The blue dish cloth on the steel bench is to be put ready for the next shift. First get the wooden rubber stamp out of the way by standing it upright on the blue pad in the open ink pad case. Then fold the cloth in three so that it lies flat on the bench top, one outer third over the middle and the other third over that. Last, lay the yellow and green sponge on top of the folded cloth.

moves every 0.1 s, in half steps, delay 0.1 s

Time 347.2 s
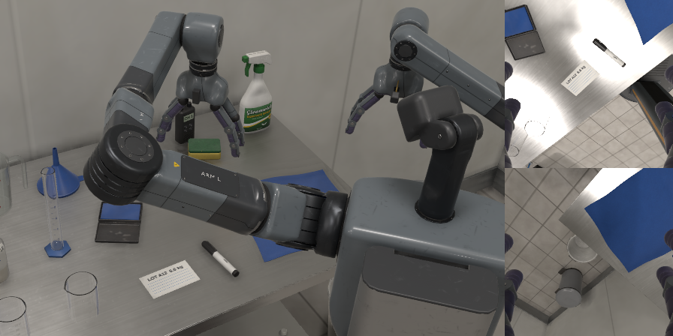C537 R598744617500600500403500524151t522413676i522587676m478587676r478413676e684724569 L488745600500600500597500476151t522588676i522412676m478412676r478588676e460688498

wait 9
L501502501t500499500i500501500m500501500r500499500
L506510514t500491500i500509500m500509500r500491500
L513518530t500488500i500512500m500512500r500488500
L517528542t500489500i500511500m500511500r500489500
L520536548t500493500i500511500m500511500r500489500
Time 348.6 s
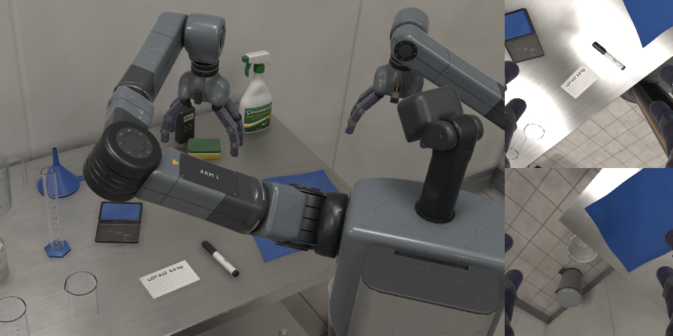C537 R598744617500600500403500524151t522413676i522587676m478587676r478413676e684724569 L490747603500600500597500476138t522579676i522421676m478421676r478579676e459689502

L522542549t500495500i500511500m500511500r500489500
L523548551t500495500i500511500m500511500r500489500
L522552552t500494500i500511500m500511500r500489500
L522556552t500493500i500511500m500511500r500489500
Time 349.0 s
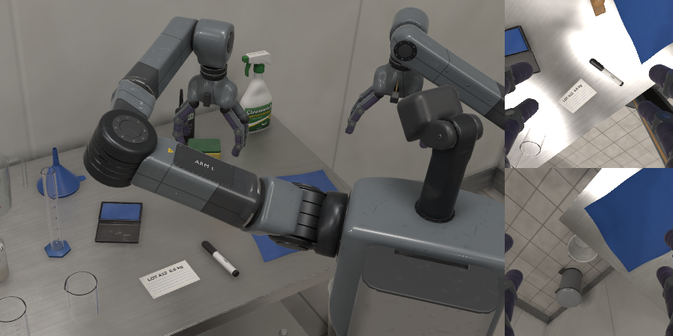C537 R598744617500600500403500524151t522413676i522587676m478587676r478413676e684724569 L495758615500600499597500476113t522569676i522436676m478436676r478564676e456694519

L520562551t500492500i500511500m500511500r500489500
L519566546t500491500i500512500m500512500r500488500
L517566539t500491500i500512500m500512500r500488500
L516564532t500491500i500512500m500512500r500488500
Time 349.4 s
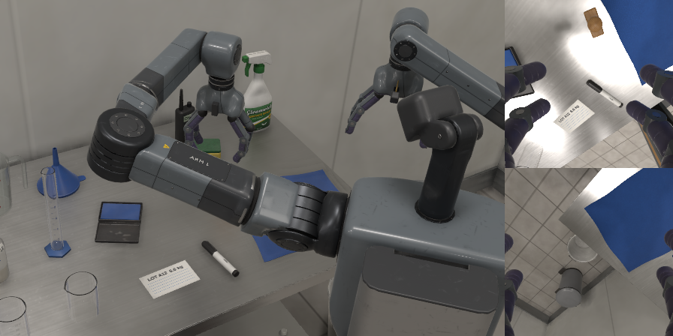C537 R598744617500600500403500524151t522413676i522587676m478587676r478413676e684724569 L499772626500600499597500476088t522558676i522451676m478451676r478549676e454705532

L514564525t500491500i500505500m500505500r500495500
L513564524t500490500i500504500m500504500r500496500
L511562520t500489500
L509558517t500493499i500513498m500513498r500486498
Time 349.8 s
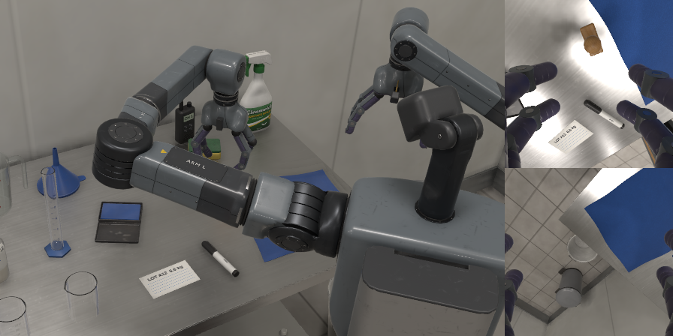C537 R598744617500600500403500524151t522413676i522587676m478587676r478413676e684724569 L502787632500600499597500476068t522546676i522459676m478459676r478541676e453716539

L507550513t500497500i500501500m500501500r500499500
L506542508t500498500
L501524504
L501506501
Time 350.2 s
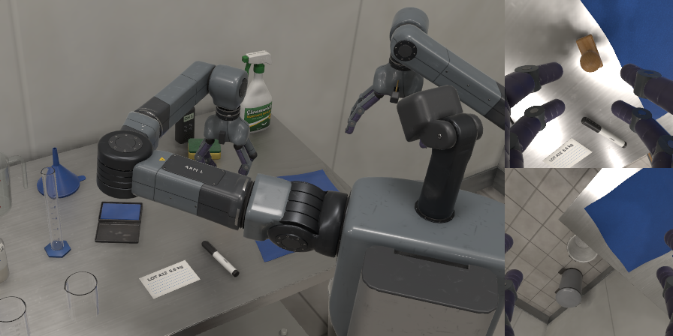C537 R598744617500600500403500524151t522413676i522587676m478587676r478413676e684724569 L503798635500600499597500476059t522540676i522462676m478462676r478538676e454723542

hold
hold
hold
hold
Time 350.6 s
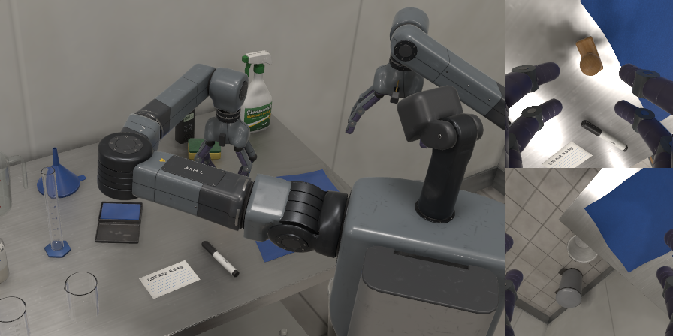C537 R598744617500600500403500524151t522413676i522587676m478587676r478413676e684724569 L503798635500600500597500476060t522540676i522460676m478460676r478539676e454723542

L499508496t500497499i500505499m500505499r500495499
L498516490t500486497i500520495m500520495r500480495
L498522487t500496499i500506499m500506499r500494499
L500528489t500485497i500520495m500520495r500480495
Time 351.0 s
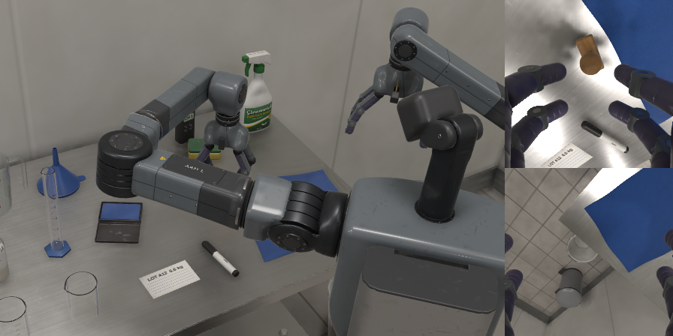C537 R598744617500600500403500524151t522413676i522587676m478587676r478413676e684724569 L503801634500600500597500476038t522531674i522473673m478473673r478527673e454720541

L498534490t500505502i500492503m500492503r500508503
L499534496
L500534497i500487503m500487503r500513503
L500532497
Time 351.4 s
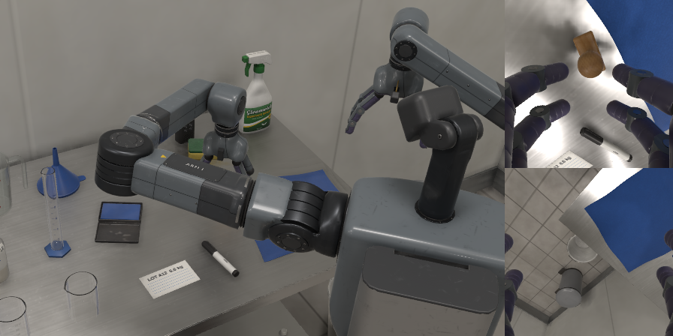C537 R598744617500600500403500524151t522413676i522587676m478587676r478413676e684724569 L503809632500600500597500476049t522535676i522466676m478466676r478533676e454721541

L500528497
L501522499
L500510500
L500502500
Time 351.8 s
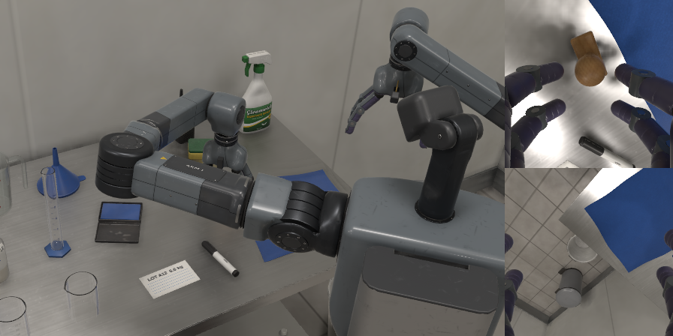C537 R598744617500600500403500524151t522413676i522587676m478587676r478413676e684724569 L503813632500600500597500476051t522535676i522465676m478465676r478535676e454722541

hold
hold
L501500501t500495500i500505500m500505500r500495500
L500500503
Lt500495500i500505500m500505500r500495500
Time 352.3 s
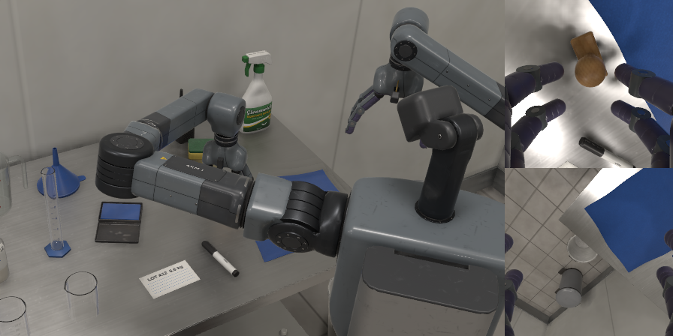C537 R598744617500600500403500524151t522413676i522587676m478587676r478413676e684724569 L503814632500600500597500476046t522533676i522467676m478467676r478533676e454723541

L501498501t500495500i500505500m500505500r500495500
Lt500495500i500505500m500505500r500495500
Lt500495500i500505500m500505500r500495500
Lt500495500i500505500m500505500r500495500
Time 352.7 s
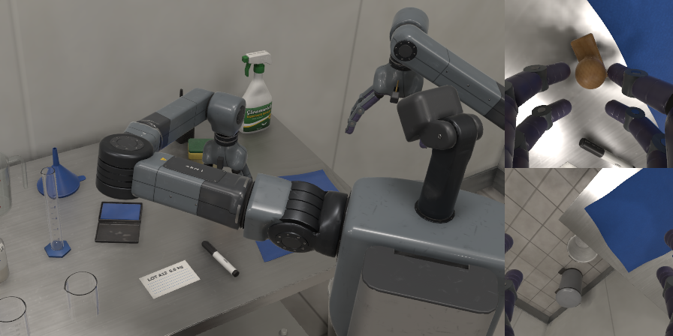C537 R598744617500600500403500524151t522413676i522587676m478587676r478413676e684724569 L503813632500600500597500476034t522526676i522473676m478473676r478527676e454723542

Lt500495500i500505500m500505500r500495500
Lt500499500i500501500m500505500r500495500
Lm500505500r500495500
Lm500505500r500495500
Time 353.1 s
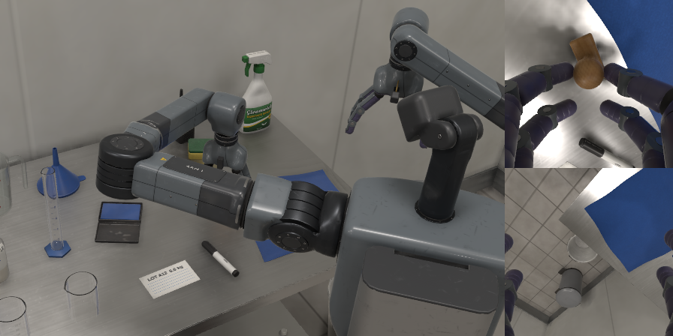C537 R598744617500600500403500524151t522413676i522587676m478587676r478413676e684724569 L503813632500600500597500476029t522524676i522475676m478479676r478521676e454723541

Lm500505500r500495500
Lm500505500r500495500
Lm500505500r500495500
Lm500505500r500495500
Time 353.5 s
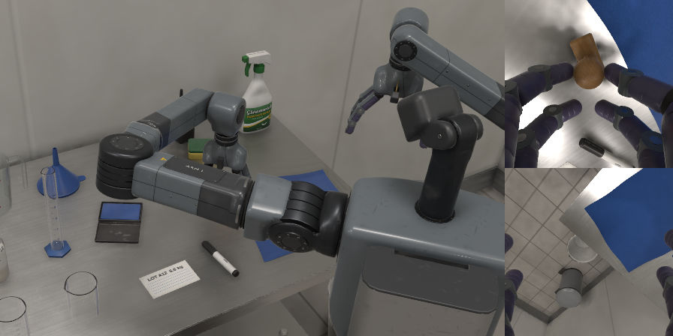C537 R598744617500600500403500524151t522413676i522587676m478587676r478413676e684724569 L503813632500600500597500476029t522524676i522475676m478485676r478515676e454723541

Lm500506500r500494500
Lm500506500r500494500
Lm500506500r500494500
Lt500495498i500507498m500504497r500495497
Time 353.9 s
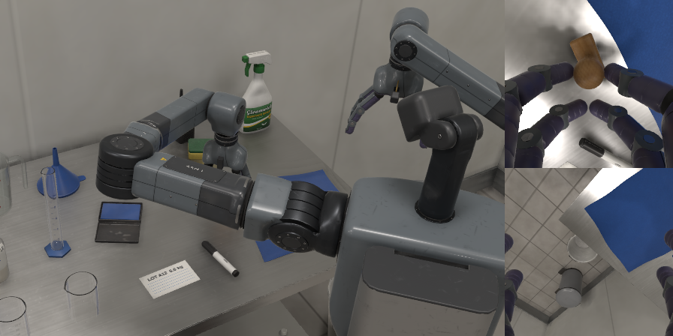C537 R598744617500600500403500524151t522413676i522587676m478587676r478413676e684724569 L503813632500600500597500476029t522524676i522475676m478491676r478509676e454723541

Lt500491497i500513496m500509494r500491494
Lt500488496i500517494m500514492r500487492
Lm500513494
hold
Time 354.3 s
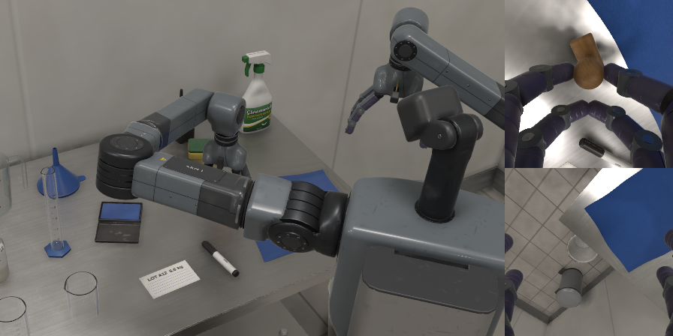C537 R598744617500600500403500524151t522413676i522587676m478587676r478413676e684724569 L503813632500600500597500476026t522522676i522477676m478493674r478507674e454723542

hold
L500490500
L499480499
L499474499500496500500
L499472499500492500500
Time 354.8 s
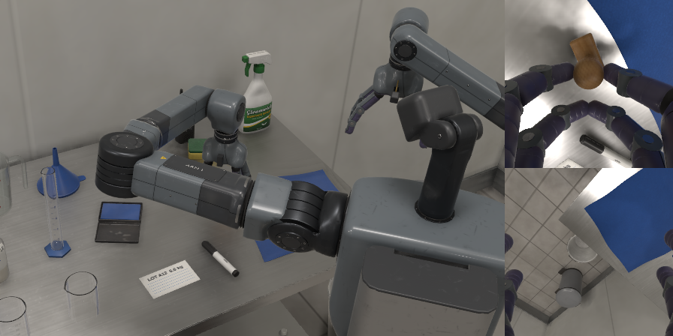C537 R598744617500600500403500524151t522413676i522587676m478587676r478413676e684724569 L503810632500600500597500478026t522522676i522477676m478493674r478507674e454721541

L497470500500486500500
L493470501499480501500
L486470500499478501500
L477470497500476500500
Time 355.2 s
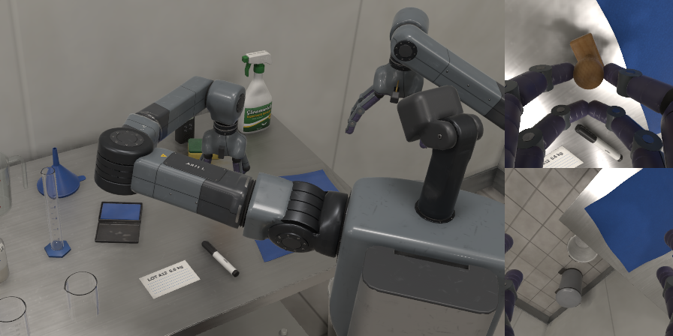C537 R598744617500600500403500524151t522413676i522587676m478587676r478413676e684724569 L501803632499600500600501491026t522522676i522477676m478493674r478507674e454718540

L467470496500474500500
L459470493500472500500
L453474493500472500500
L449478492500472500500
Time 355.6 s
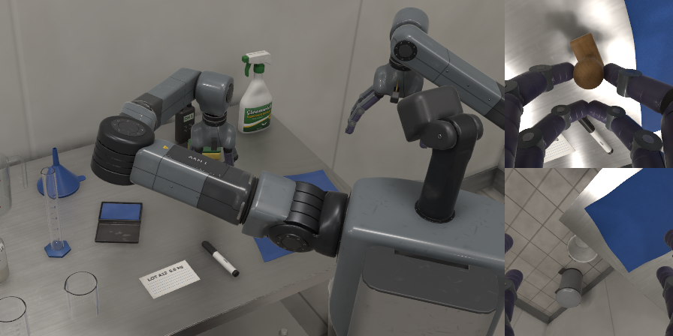C537 R598744617500600500403500524151t522413676i522587676m478587676r478413676e684724569 L492797631499600500599501512026t522522676i522477676m478493674r478507674e454707535

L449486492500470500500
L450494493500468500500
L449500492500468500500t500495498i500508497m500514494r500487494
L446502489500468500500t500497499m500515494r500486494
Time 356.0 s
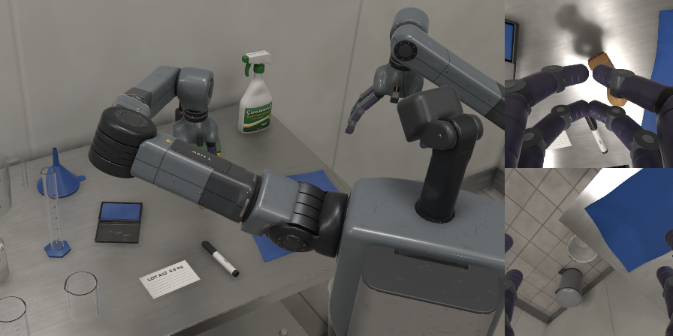C537 R598744617500600500403500524151t522413676i522587676m478587676r478413676e684724569 L480795630500600500593500536000t522511672i522492670m478493674r478507674e455700531

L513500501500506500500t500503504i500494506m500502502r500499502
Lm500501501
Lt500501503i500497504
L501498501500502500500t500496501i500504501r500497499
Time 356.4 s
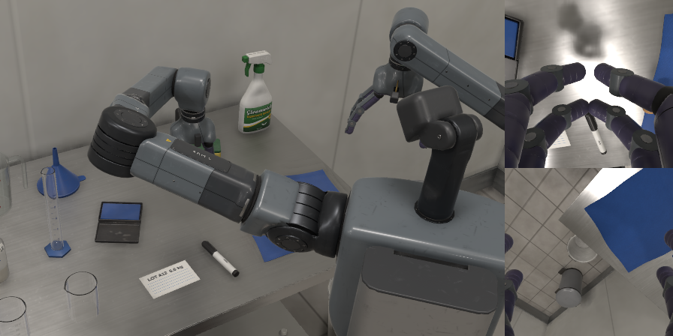C537 R598744618500600500403500524151t522413676i522587676m478587676r478413676e684724569 L482795630500600500594501534008t522514676i522486676m478492677r478508677e455701531

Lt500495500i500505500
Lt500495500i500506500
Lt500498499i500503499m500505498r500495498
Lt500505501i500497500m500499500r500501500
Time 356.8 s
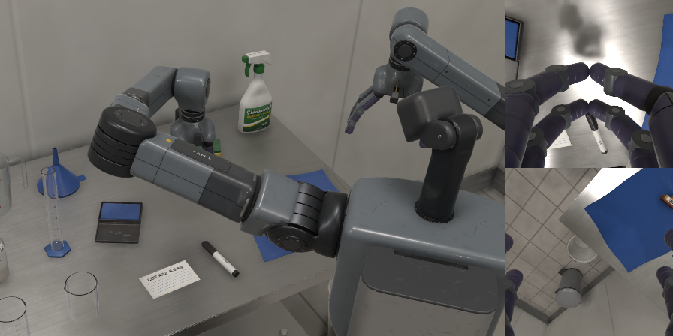C537 R598744617500600500403500524151t522413676i522587676m478587676r478413676e684724569 L482795630500600500594500533000t522509676i522491676m478492677r478508677e455701531

Lt500519506i500478506m500478506r500522506
Lt500553506i500449506m500449506r500540506
Lt500562501i500441502m500438500r500562500
Lt500551494i500446494m500451496r500552496
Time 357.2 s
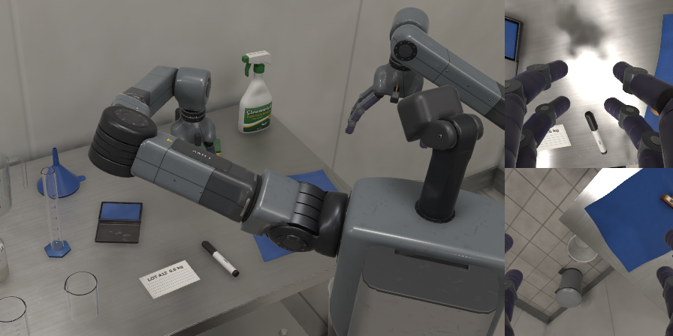C537 R598744617500600500403500524151t522413676i522587676m478587676r478413676e684724569 L482795630500600500594500533094t522560683i522446683m478447683r478547683e455701531

Lt500527494i500466493m500466493r500539494
Lt500512496r500521495
Lt500504499m500491497
Lt500502499
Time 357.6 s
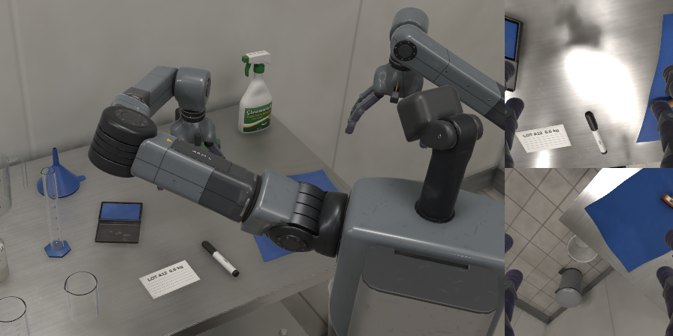C537 R598744617500600500403500524151t522413676i522587676m478587676r478413676e684724569 L482795630500600500594500533151t522587677i522413677m478414677r478587677e455701531

L503500500500498500500t500492500i500504499m500504499r500496499
L507500499499490499500t500485499i500512499m500511499r500488499
L513500496500484497500t500488499m500511499
L517500497500480497500t500493500i500511500m500511500r500489500
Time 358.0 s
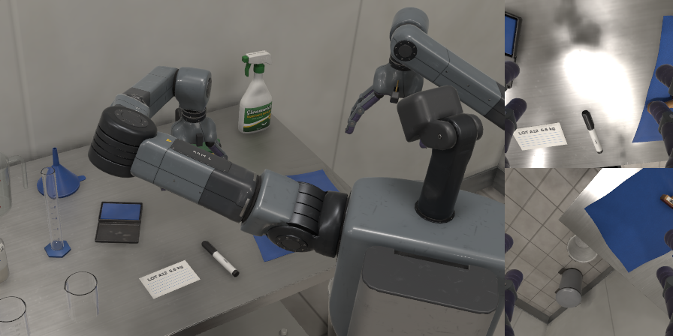C537 R598744617500600500403500524151t522413676i522587676m478587676r478413676e684724569 L483795630501600500592499539131t522574676i522424676m478424676r478576676e455701531

L518500496499476496500t500496500i500512500m500512500r500488500
L520500497499476496500t500496500i500512500m500513500r500488500
L520500497499474496500t500495500i500512500m500512500r500488500
L524502496499472496500t500493500i500512500m500512500r500488500
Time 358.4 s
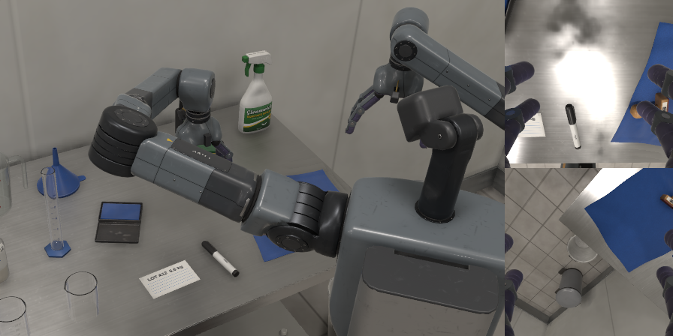C537 R598744617500600500403500524151t522413676i522587676m478587676r478413676e684724569 L488796629504600499583497556111t522568676i522438676m478438676r478562676e455701532

L525502494499472496500t500492500i500505500m500505500r500495500
L527502493500472494500t500492500i500505500m500505500r500495500
L527502493500470494500t500491500i500504500m500503500r500496500
L527502493500468494500t500502500i500503500r500497500
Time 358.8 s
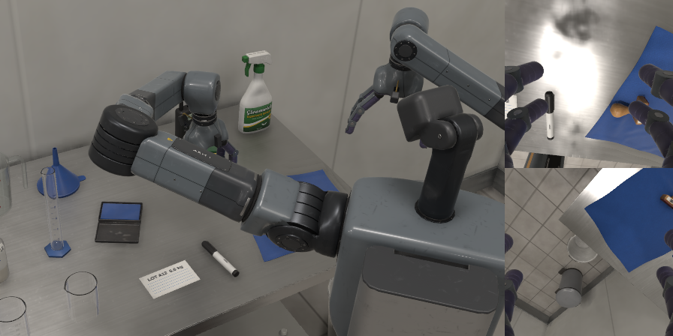C537 R598744617500600500403500524151t522413676i522587676m478587676r478413676e684724569 L494796627508600500567495574092t522557676i522446676m478446676r478554676e455700531

L528504494497466494500t500499500i500509500m500509500r500492500
L530504495497466494500t500498500i500501500m500501500r500499500
L531504494500466494500t500494500
L531506491500466494500t500499500i500499500m500499500r500501500
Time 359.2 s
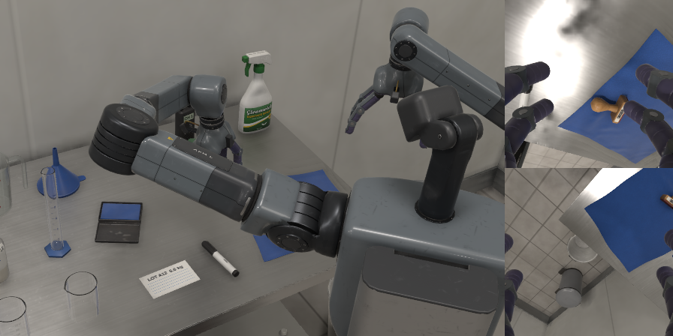C537 R598744617500600500403500524151t522413676i522587676m478587676r478413676e684724569 L501797626512599501545494589087t522555676i522449676m478449676r478551676e455699531

L531506491499466493500t500497500i500498500m500498500r500501500
L532506493499464493500m500499500r500501500
L532506495499464493500
L532508495499464493500
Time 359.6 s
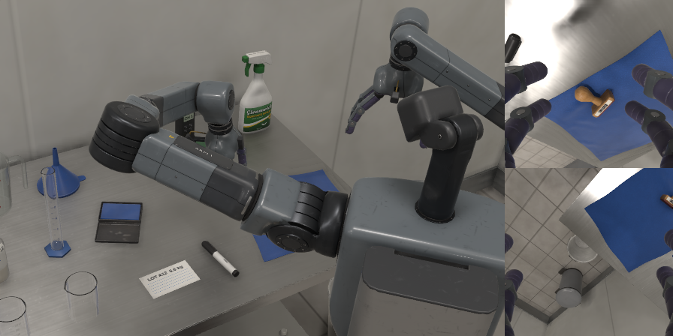C537 R598744617500600500403500524151t522413676i522587676m478587676r478413676e684724569 L508799625516599504518493598085t522552676i522448676m478448676r478552676e456698531

L531508494500464494500
L528510491500466494500
L527512490497466494500
L528512491497466494500
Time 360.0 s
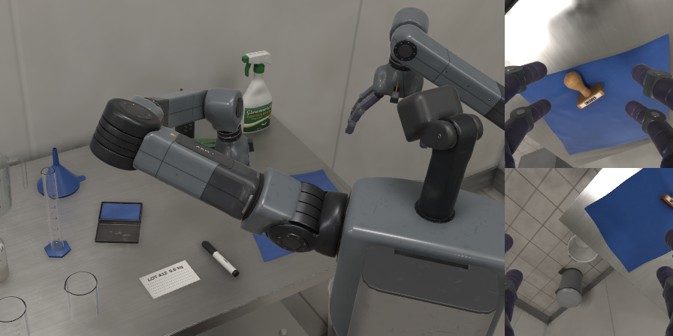C537 R598744617500600500403500524151t522413676i522587676m478587676r478413676e684724569 L514801623518598508490494599085t522552676i522448676m478448676r478552676e456696531

L525512494500468494500
L525514494500468494500
L524514493500468494500
L524514493500472494500
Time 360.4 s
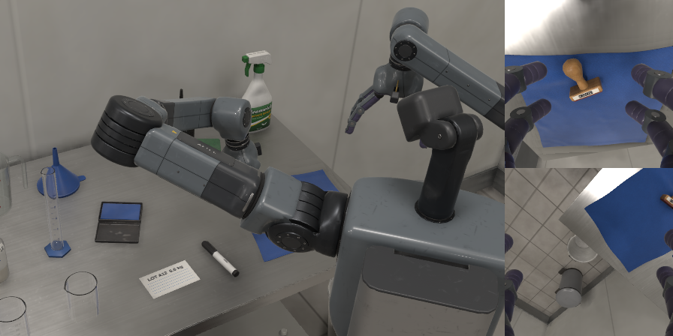C537 R598744617500600500403500524151t522413676i522587676m478587676r478413676e684724569 L520804622520597512465496594085t522552676i522448676m478448676r478552676e457695532

L523512497499472496500
L521512496499472496500
L520512497500474494500
L517510497499476496500
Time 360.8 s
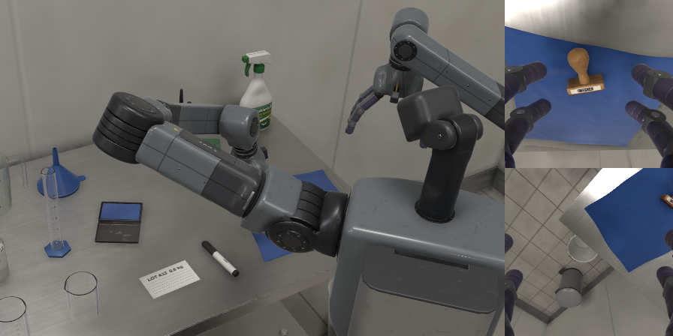C537 R598744617500600500403500524151t522413676i522587676m478587676r478413676e684724569 L525807621520597516446498584085t522552676i522448676m478448676r478552676e458694534

L516508496499478496500
L513508496500480497500
L511508497500484497500
L507504499500490497500
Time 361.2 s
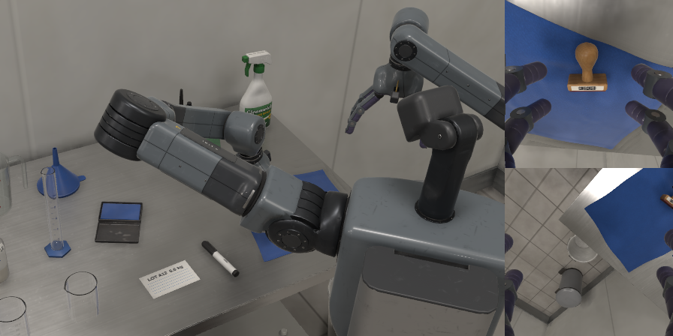C537 R598744617500600500403500524151t522413676i522587676m478587676r478413676e684724569 L528809621520596518433500574085t522552676i522448676m478448676r478552676e458694535

hold
hold
L503506500t500496500i500504500m500504500r500496500
L504516501t500497500i500505500m500505500r500495500
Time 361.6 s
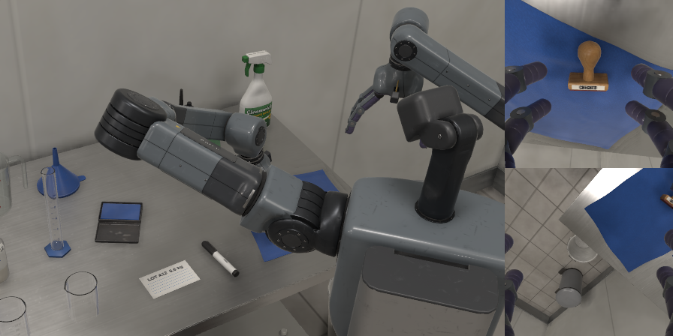C537 R598744617500600500403500524151t522413676i522587676m478587676r478413676e684724569 L528810621521596518432500573084t522551676i522448676m478448676r478552676e458694535

L506524503i500503500m500503500r500497500
L507526504t500497500i500505500m500505500r500495500
L504530504t500499500i500501500m500499500r500501500
L506530506i500499500m500499500r500501500
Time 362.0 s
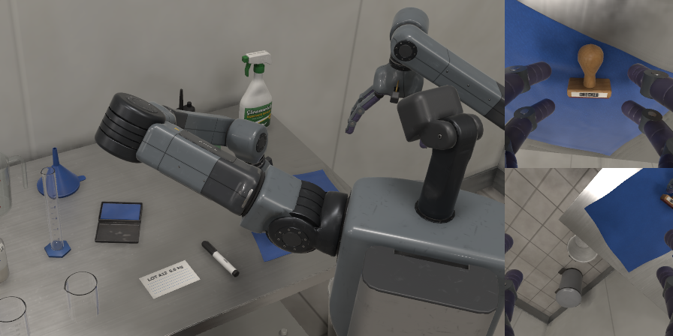C537 R598744617500600500403500524151t522413676i522587676m478587676r478413676e684724569 L529816622521596518432501574075t522548676i522453676m478453676r478547676e457699539

L507530504i500498500
L506528503501502501500
L504522504
L503518503
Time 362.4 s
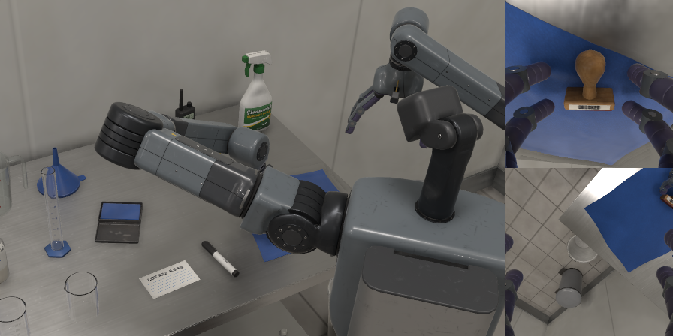C537 R598744617500600500403500524151t522413676i522587676m478587676r478413676e684724569 L531822623520596518433500574077t522548676i522452676m478452676r478548676e456706541

L501510501
hold
hold
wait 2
L504502499t500496500i500504500m500504500r500496500
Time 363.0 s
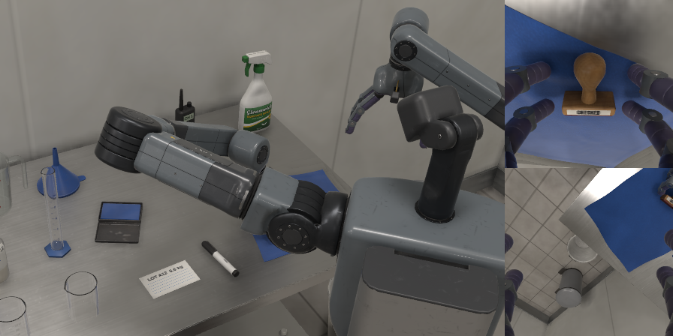C537 R598744617500600500403500524151t522413676i522587676m478587676r478413676e684724569 L531823623520596519433500574077t522548676i522452676m478452676r478548676e456707542

L506504500t500495500i500505500m500505500r500495500
Lt500495500i500505500m500505500r500495500
L501500499t500495500i500505500m500505500r500495500
Lt500494500i500505500m500505500r500495500
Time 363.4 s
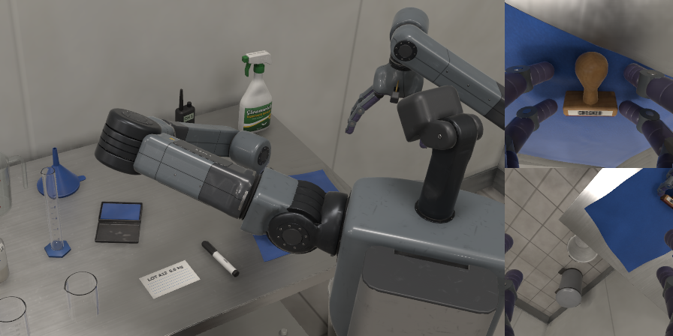C537 R598744617500600500403500524151t522413676i522587676m478587676r478413676e684724569 L531824623520596519433500574069t522544676i522456676m478456676r478544676e456709542

Lt500494500i500505500m500505500r500495500
Lt500494500i500505500m500505500r500495500
Lt500494500i500505500m500505500r500495500
Lt500494500i500505500m500499500r500500499
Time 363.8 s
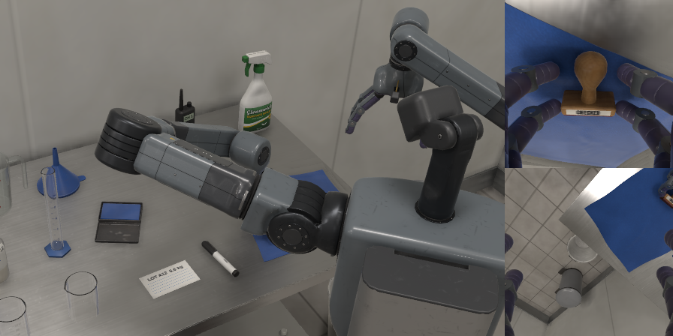C537 R598744617500600500403500524151t522413676i522587676m478587676r478413676e684724569 L531824623520596519433500574055t522536676i522461676m478461676r478539676e456708542

Lt500494500i500505500
Lt500494500i500505500
Lt500494500i500505500m500501500
Lt500494500i500505500r500501501
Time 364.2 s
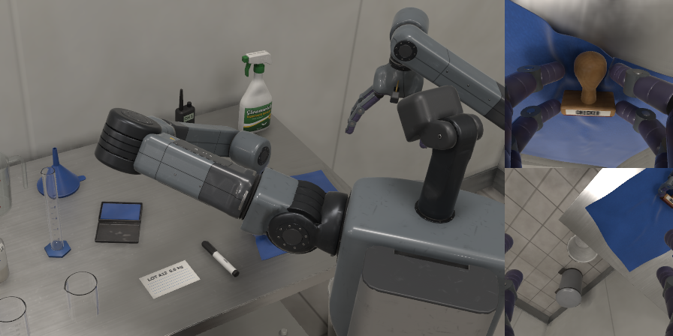C537 R598744617500600500403500524151t522413676i522587676m478587676r478413676e684724569 L531824623520596519433500574041t522528676i522467676m478459676r478540675e456708542

Lt500494500i500505500
Lt500494500i500505500
Lt500494500i500505500
Lt500494500i500505500
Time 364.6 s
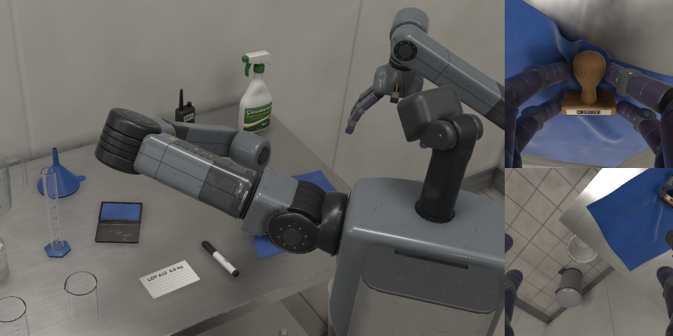C537 R598744617500600500403500524151t522413676i522587676m478587676r478413676e684724569 L531824623520596519433500574028t522520676i522473676m478460676r478541676e456708542

Lt500494500i500505500
Lt500499499i500506500
hold
Li500507499
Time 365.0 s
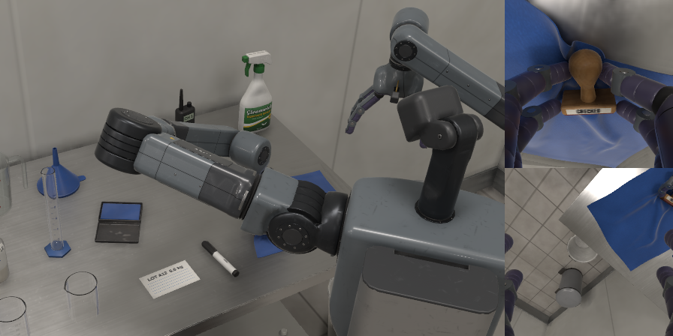C537 R598744617500600500403500524151t522413676i522587676m478587676r478413676e684724569 L532824623520596519433500574023t522518677i522475677m478460676r478541676e456708542

Li500507499
Li500503499r500499500
Lt500495499i500507498m500506499r500494499
Lt500492497i500512496m500511498r500489498
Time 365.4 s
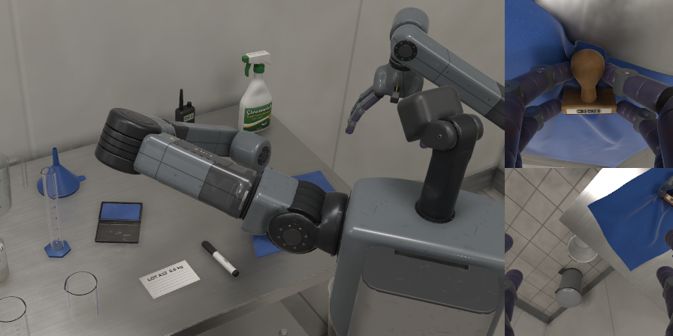C537 R598744617500600500403500524151t522413676i522587676m478587676r478413676e684724569 L532824623520596518433500574022t522518676i522477677m478461676r478540676e456708542

Lt500490496i500515494m500514497r500486497
hold
Lt500493498i500513496m500511498r500490498
Lt500494499i500511497m500509499r500492499
Lt500494498
Lt500494498i500510497
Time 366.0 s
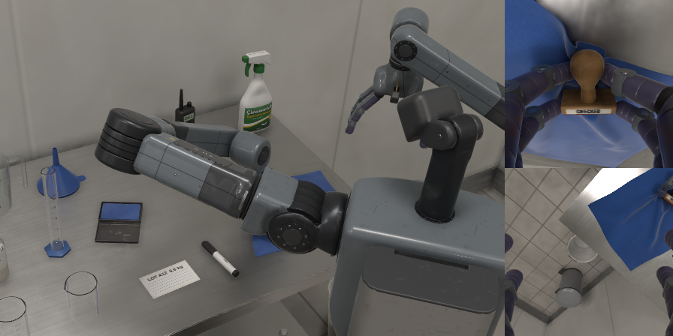C537 R598744617500600500403500524151t522413676i522587676m478587676r478413676e684724569 L531824623520596518433500574019t522517676i522478676m478462676r478539676e456708542

Lt500503499i500501498m500504499r500496499
Lt500520501i500485500m500496500r500504500
Lt500530500i500474500m500490500r500509500
Lt500526500i500475500m500489500r500510500
